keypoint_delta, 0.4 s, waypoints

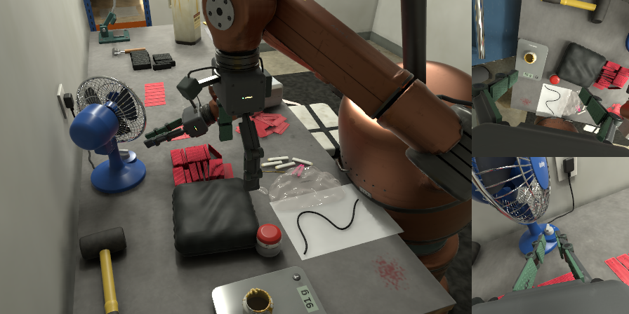R -263 632 935, -91 39 -9, -10 0 99, 26. L 2 392 506, 0 100 0, -29 0 96, 138. Camera 727, 0 60 80, 100 0 0

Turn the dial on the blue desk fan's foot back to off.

R419521484 L500500500
